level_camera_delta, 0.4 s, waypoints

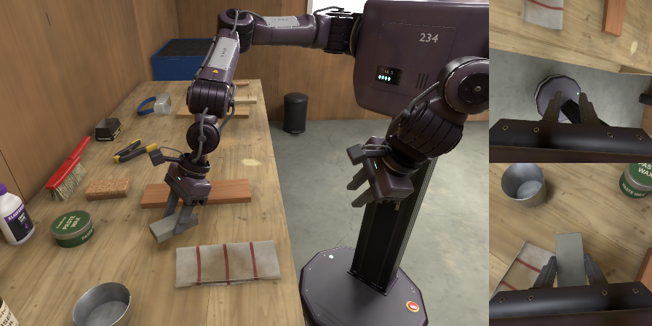R -165 468 520, -38 88 -28, -60 0 80, 45. L 221 382 501, -24 88 41, -7 -44 90, 28. Camera 539, -1 52 85, 100 1 0

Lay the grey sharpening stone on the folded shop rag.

R580501461500553500490 L501500499500500500500
